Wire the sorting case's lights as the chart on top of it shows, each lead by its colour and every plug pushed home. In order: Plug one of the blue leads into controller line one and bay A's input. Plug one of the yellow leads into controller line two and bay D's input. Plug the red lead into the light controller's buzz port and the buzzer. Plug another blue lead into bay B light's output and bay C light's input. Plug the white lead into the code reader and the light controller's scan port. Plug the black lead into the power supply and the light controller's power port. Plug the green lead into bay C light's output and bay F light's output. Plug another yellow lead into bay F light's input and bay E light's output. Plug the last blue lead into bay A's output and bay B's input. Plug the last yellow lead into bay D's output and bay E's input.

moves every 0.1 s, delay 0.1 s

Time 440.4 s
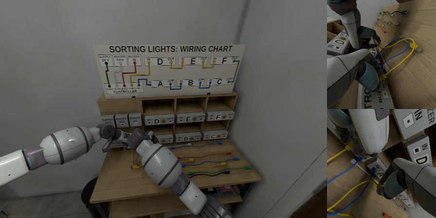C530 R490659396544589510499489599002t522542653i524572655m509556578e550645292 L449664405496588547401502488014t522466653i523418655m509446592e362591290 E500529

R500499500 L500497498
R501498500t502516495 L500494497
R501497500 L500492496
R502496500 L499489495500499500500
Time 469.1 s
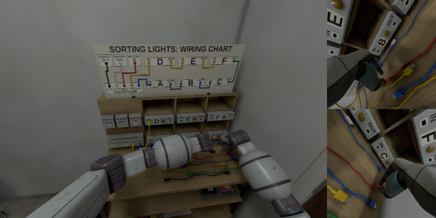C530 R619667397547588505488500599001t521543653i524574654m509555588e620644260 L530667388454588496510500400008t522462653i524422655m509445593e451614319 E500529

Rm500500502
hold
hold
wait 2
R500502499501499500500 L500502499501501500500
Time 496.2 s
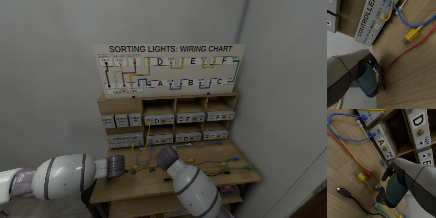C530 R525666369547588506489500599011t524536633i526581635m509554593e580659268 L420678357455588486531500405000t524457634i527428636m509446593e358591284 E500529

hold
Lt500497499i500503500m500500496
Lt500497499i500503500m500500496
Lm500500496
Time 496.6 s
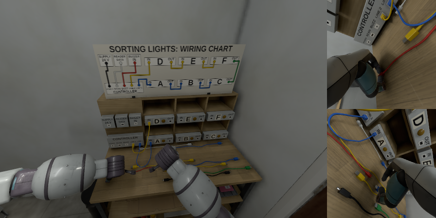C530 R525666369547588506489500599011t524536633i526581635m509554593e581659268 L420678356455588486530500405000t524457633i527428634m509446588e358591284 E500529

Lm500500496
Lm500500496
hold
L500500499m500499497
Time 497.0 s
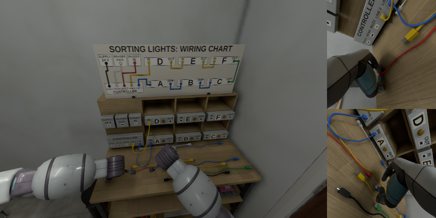C530 R525666369547588506489500599011t524536633i526581635m509554593e581659268 L420678356455588486530500405000t524457633i527428635m509445583e358591284 E500529

L500498499
L500495500
L500493500t500498499i500502499
L500493500t500499500m500501502e499493501
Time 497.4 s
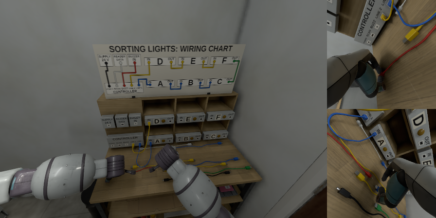C530 R525666369547588506489500599011t524536633i526581635m509554593e581659268 L420677356455588485530500405000t524457633i527429635m509445581e357591283 E500529

L500493500m500501503
L501492500
L501496499m500500502
L500496500
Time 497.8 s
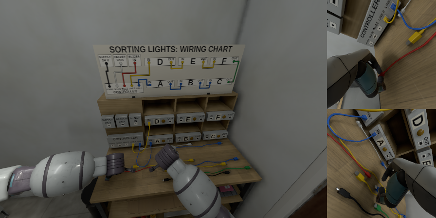C530 R525666369547588506489500599011t524536633i526581635m509554593e581659268 L420674356455588485530500405000t524458633i527429635m509446584e357589284 E500529

L499497500
hold
L500500500
hold
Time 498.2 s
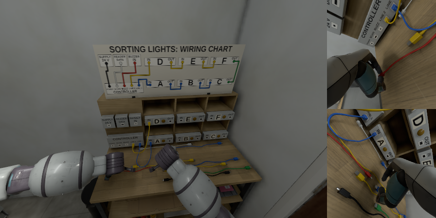C530 R525666369547588506489500599011t524536633i526581635m509554593e581659268 L420673356455588485530500405000t524458633i527429635m509445584e357589284 E500529

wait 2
R499500500 L500500499t501497499
L499500498
R498501499 L497500496m500500499
R497501499 L496500495i500503499
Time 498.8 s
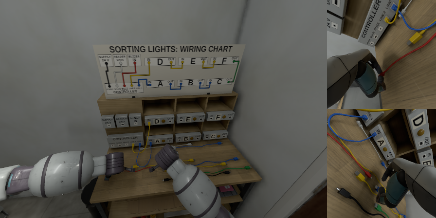C530 R524666369547588506489500599011t524536633i526581635m509554593e580659268 L420673356455588485530500405000t524457633i527429635m509445584e357589284 E500529

R496500499 L495500493
R495500500 L494500491m500500499
R494500499 L493500489
R493500499 L492500487
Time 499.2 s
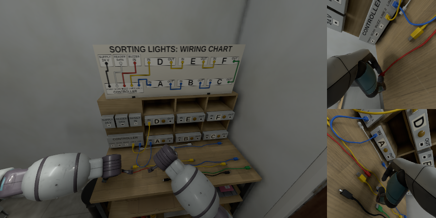C530 R522666369547588506489500599011t524536633i526581635m509554593e579659268 L417673352455588485530500405000t524457633i527429635m509445583e354588280 E500529

R493499499 L492500487
R493500499 L492501487
R493500499 L492501487
R492499499 L492500488
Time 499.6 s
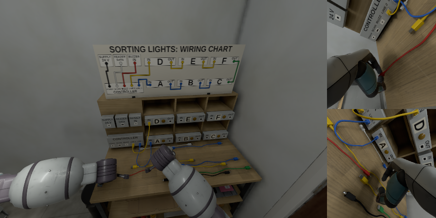C530 R519666368547588506489500599011t524536633i526581635m509554593e576659269 L413673346455588486530500405000t524457633i527429635m509445583e350587275 E500529

R491499499500501500500 L493500488
R489501499 L492500489
R487502498500502500500 L491500490e493493491
R485501499 L490500491
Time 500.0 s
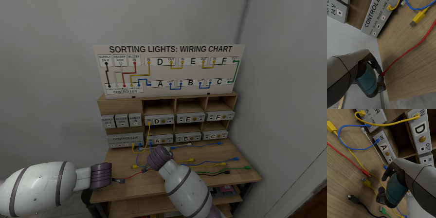C530 R515666368547588505490500600011t524536633i526581635m509554593e572660269 L410673342455588486530500405000t524457633i527429635m509445583e347585271 E500529

R484501499500503500500 L490500492
R484502498500503500500 L491501491
R485501498500503499500 L490500492
R484501497500502499500 L491500492
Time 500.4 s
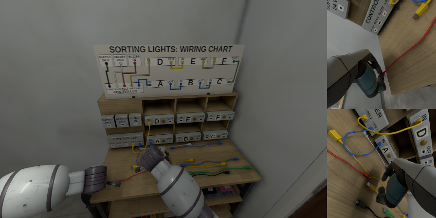C530 R508667367547588503495500600011t524536633i526581635m509554593e566660271 L406673338455588485530500405000t524457633i527429635m509445583e345583266 E500529

R485501497500502500500 L491500492
R485502498500503500500 L491499492
R485501498500503500500 L491499492
R485501497500503500500 L491500492
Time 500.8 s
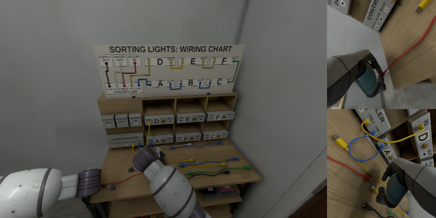C530 R502667366547588501499500600011t524536633i526581635m509554593e559660272 L402673335455588485530500405000t524457633i527429635m509445583e342582262 E500529

R485501497500502500500 L490501492
R485501497500502500500 L491501492
R485500498500503500500e487498504 L491500492
R485501498500503500500 L491500492
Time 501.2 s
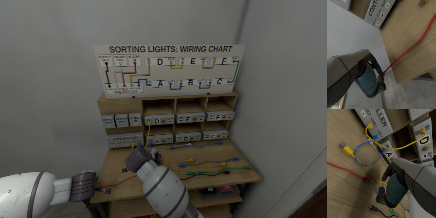C530 R495668365547588499502500600011t524536633i526581635m509554593e553659273 L398673332455588485530500405000t524457633i527429635m509445583e340580257 E500529

R486502499500502500500 L492500493
R488502498500502500500 L493500495
R491501499 L494499496
R493501499500501500500 L496500497
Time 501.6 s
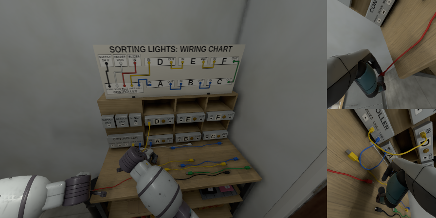C530 R490668364547588498505500600011t524536633i526581635m509554593e548659273 L395673329455588485530500405000t524457633i527429635m509445583e338578254 E500529

R495500499 L497500498
R497500499 L498500499
L499500499
hold
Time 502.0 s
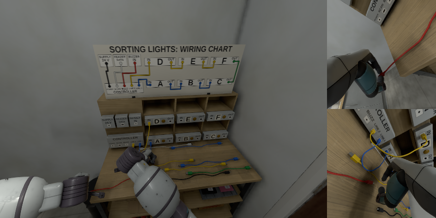C530 R489668364547588497506500600011t524536633i526581635m509554593e547659273 L394673328455588485530500405000t524457633i527429635m509445583e338578253 E500529

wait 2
R499500500500499500500
R498501500500497500500
R497503500500493500500
R497505500500490500500
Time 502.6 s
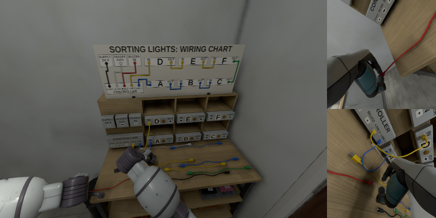C530 R488669364547588499503500600011t524536633i526581635m509554593e548659273 L394673328455588485530500405000t524457633i527429635m509445583e338578253 E500529

R496505500500488501500
R495505499500487501500
R495506499500487500500
R495506500500487500500e517501500
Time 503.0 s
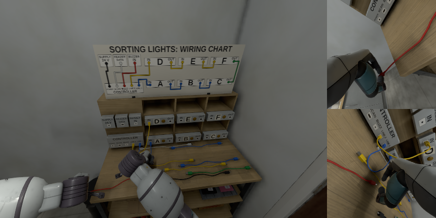C530 R486671364547588506487500599011t524536633i526581635m509554593e552660272 L394673328455588485530500405000t524457633i527429635m509445583e338578253 E500529

R496506500500487501500
R496506500499488501500
R496506500499489501500
R496507500500490501500
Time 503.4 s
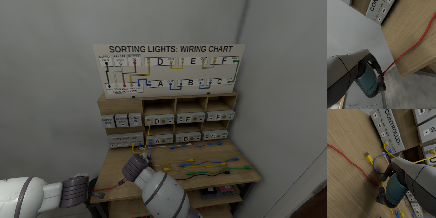C530 R484673364545588515467500594011t524536633i526581635m509554593e560660271 L394673328455588485530500405000t524457633i527429635m509445583e337577253 E500529

R497509500500493501500
R499510500
R501508500
R501506500500500500500
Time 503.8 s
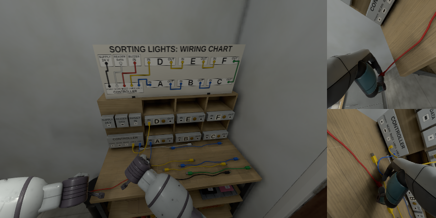C530 R483677365543588519460500591011t524536633i526581635m509554593e562660270 L394673328455588485530500405000t524457633i527429635m509445583e338578253 E500529

R500503500
R500503499
R500502499
R501502500
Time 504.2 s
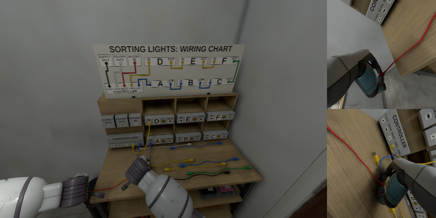C530 R483678364543588519459500591011t524536633i526581635m509554593e562661270 L394673328455588485530500405000t524457633i527429635m509445583e338578253 E500529

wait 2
Rt500501500i500499500
Rt500505500i501495500
Rt500504500
hold
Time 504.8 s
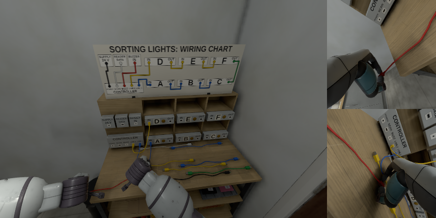C530 R483678365543588519459500591010t524537633i526581635m509554593e562661269 L394673328455588485530500405000t524457633i527429635m509445583e338578253 E500529

Rt500501500i501495500
R500502499
Rt500502500i501495500
Rt500503500i500500499
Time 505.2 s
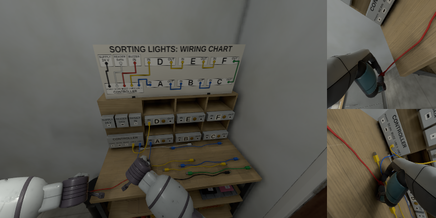C530 R483678365542589519460500591005t524540633i527577636m509554593e562661270 L394673328455588485530500405000t524457633i527429635m509445583e338578253 E500529

Rt500503500
Rt500503500
Rt500503500
Rt500503500i500500501
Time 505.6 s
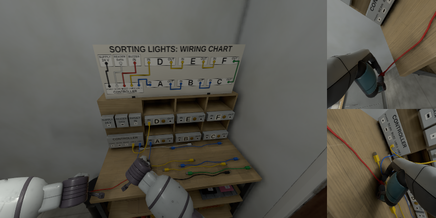C530 R483678364542589519460500591002t524544633i526578635m509554593e562661269 L394673328455588485530500405000t524457633i527429635m509445583e338578253 E500529

Rt500503500
Rt500503500
Rt500503500
Rt500503500
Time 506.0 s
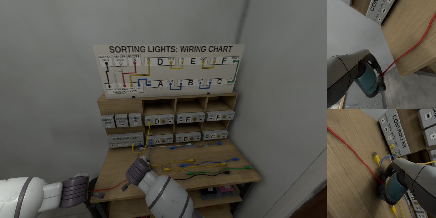C530 R483678364542589519460500591000t524547633i526578635m509554593e562661269 L394673328455588485530500405000t524457633i527429635m509445583e338578253 E500529

Rt500500499i500498499m500500499
Rt500501498i501496498m500500496
hold
Rm500500496
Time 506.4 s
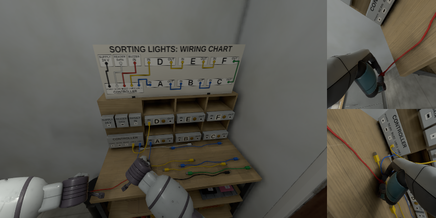C530 R483678364542589519460500591000t524548632i526577635m509554590e562661269 L394673328455588485530500405000t524457633i527429635m509445583e338578253 E500529

Rm500500496
Rm500500496
Rm500500496
R500501500m500500496
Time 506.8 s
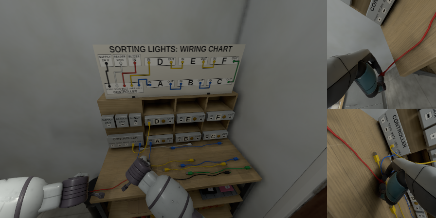C530 R483678365542589519460500591000t524548632i526577634m509554585e562661269 L394673328455588485530500405000t524457633i527429635m509445583e338578253 E500529

R500500500
R500498500m500501497
R500495500
R499493500
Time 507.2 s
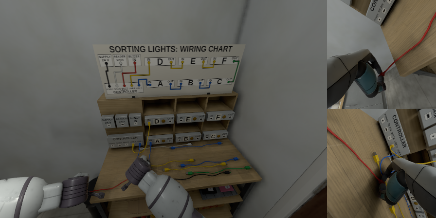C530 R483677364543588519460500591000t524547632i527576634m509555581e562660270 L394673328455588485530500405000t524457633i527429635m509445583e338578253 E500529

R499493500t500501500i500497500
R499494500i500499500m500500502
R499494500m500499503
R498493500t500501500m500499503
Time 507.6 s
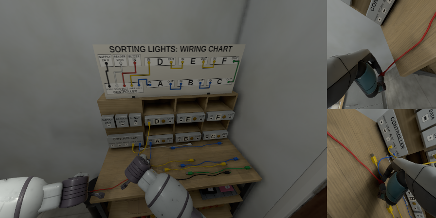C530 R483675365543588519459500591000t524547633i526576635m509555582e561660271 L394673328455588485530500405000t524457633i527429635m509445583e338578253 E500529

R498494500m500500502
R499496500
hold
hold
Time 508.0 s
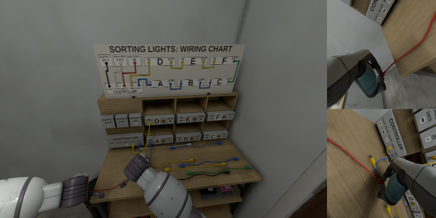C530 R482673365543588519460500591000t524547633i527576635m509555584e561660271 L394673328455588485530500405000t524457633i527429635m509445583e338578253 E500529

hold
R500499500i500498499m500500501 L500500501500501500500
R500498499t500502499m500499500 L501499501500502500500
R500497499m500500499 L501498502500503500500
R500497500 L502497504500504500500
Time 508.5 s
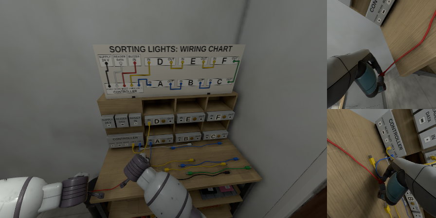C530 R482672364543588519459500591000t524547633i526576635m509554584e561660271 L394673329455588486528500404000t524457633i527429635m509445583e337577252 E500529

R499495500e502497504 L503497507500505500500
R500494500 L505496509500506500500
R501492500 L505494511500508500500
R501492499 L506494512500510500500
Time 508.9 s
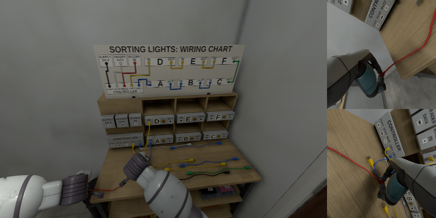C530 R482670364543588519459500591000t524547633i526576635m509555584e561659273 L396671333453588490519499402000t524457633i527429635m509445583e337577253 E500529

R500489500 L506492513501511499500e498493500
R500488500 L507491514501512499500
R500488500 L508491515500513500500t500497499i501504498
R500486501501502500500 L508490516500513500500m500500499
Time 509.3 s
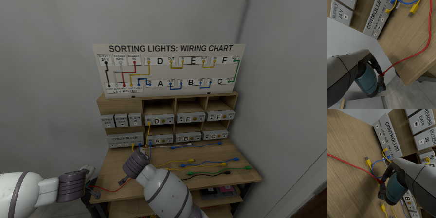C530 R482664364543588519459500591000t524547633i526576635m509555584e560658274 L399666338452588499501500400000t524457633i527429635m509445583e337573252 E500529

R500491500502504500500 L509494514500513499500t500496499i501505498m500499498
R500493500502506500500 L510497512500513499500i501505497m500499497
R501493499503508500500 L511497512500513500500t500495498
R501493499503508501500 L511498512500514500500t501494498i501506497m500500498
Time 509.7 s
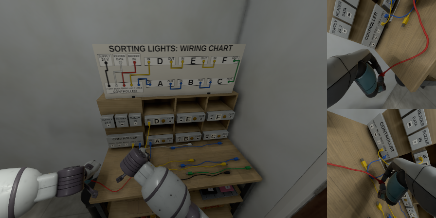C530 R483660364544588518467497594000t524547633i526576635m509555584e557658275 L403664344453588508482499402000t524457633i527429635m509444580e336572252 E500529

R502495499503508501500m500500499e495497498 L510499512500514499500
R502494500504508500500 L510499512501513499500
R502493500504508500500 L510498513501513499500
R501496499503508500500 L510501511500514499500
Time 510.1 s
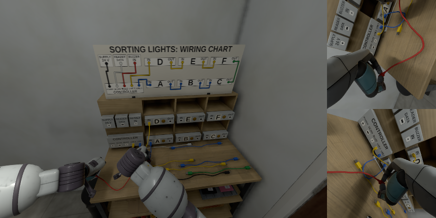C530 R484659364545588517478492597000t524547633i526576635m509555583e555658275 L408665351456588517463500407000t524457633i527429635m509445579e337572253 E500529

R501493500503509500500 L509498512500514499500
R501493500503509500500 L508497512500513500500
R501494499503508500500 L509497512500513500500
R501493499503508500500 L510497512500514499500
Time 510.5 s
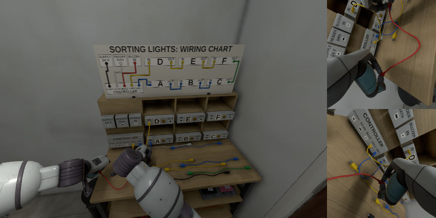C530 R484656364546587516490488599000t524547633i526576635m509555583e552658275 L412664355459588524448499415000t524457633i527429635m509445579e337571253 E500529

R502493500504508500500 L510498513500514499500
R502494500504508500500 L510498513500513499500
R501495500503508500500 L510499513500513499500
R501495501503509500500 L510500514500514500500e503495510
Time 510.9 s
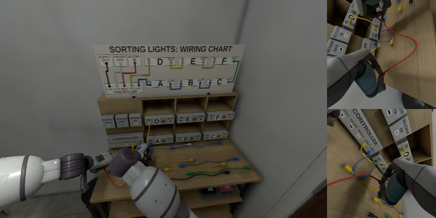C530 R485653364547587514503482598000t524547633i526576635m509555583e547657275 L417663362466588533430500429000t524457633i527429635m509445579e337570256 E500529

R501496502504509500500 L510501517500514500500
R500498502504510500500e497494510 L511501519500513499500
R499500502504510501500e501491516 L512502520499513499500
R500499503504510501500i500498499 L511501522499513499500
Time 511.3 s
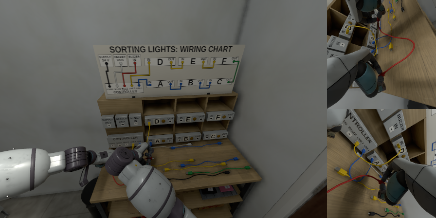C530 R485652364549586513517476596000t524547633i526576635m509555583e545655279 L422664370473588539417499444000t524457633i527429635m509445579e340569263 E500529

R500499502504510500500i501497499m500500499e493495506 L512501522499513499500
R500500501504510500500m500500498e486499499 L512501521499514499500
R500499502504510501500i500498499m500500499e480503492 L512500521499514499500
R500500502504510501500e477504488 L512501522499513500500
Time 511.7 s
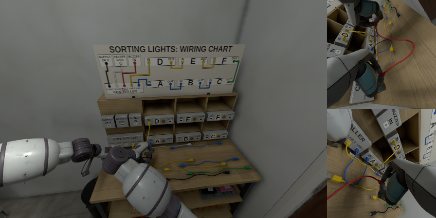C530 R485652365549586510531471591000t524547633i527576635m509555581e540655279 L428664379482589542408500462000t524457633i527429635m509445579e344564273 E500529

R500499503504510500500t501503499i500497499e477502489 L512501522500513500500
R500498503504510500500m500501499e477501490 L512500523500513500500
R499500502504510500500m500501498e478501491 L511501522499512500500e513508519
R499499502504509500500t501503498e481500492 L511503520499511499500
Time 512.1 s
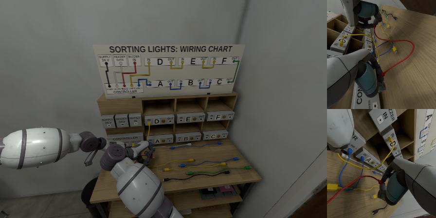C530 R485651366550586507545467583000t524547633i527576635m509556580e530655274 L433664389490589544402499480000t524457633i527429635m509445579e350562284 E500529

R497499502503506500500 L509505518499509499500
R496499502502503500500t500502499i500498499 L507504519500506499500
R496500501t500501500m500500501e493499499 L506506517
R497500501m500499502 L504506515
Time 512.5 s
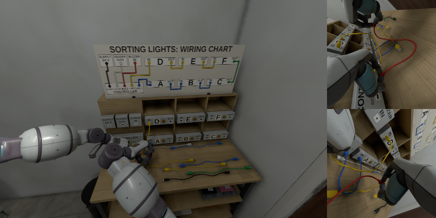C530 R484651367550586507550465579000t524547633i527576635m509556580e526655273 L436666397495590544401500489000t524457633i527429635m509445579e355569289 E500529

R497500501 L502504512t501495498i501505498
R497500501m500499502 L501504509t501497499i501503499
R497500501 L500503507i500503499m500500501
L501502504m500500502
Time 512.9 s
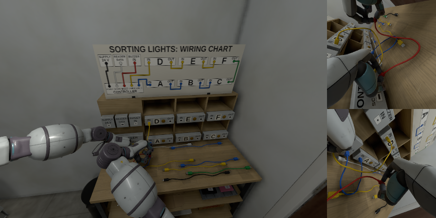C530 R483651367550586507550465579000t524547633i527576635m509555582e524654273 L437668401495590544401501489000t524457634i527429635m509445579e358571291 E500529

L500501502t501497499m500500503
hold
L500500500
hold
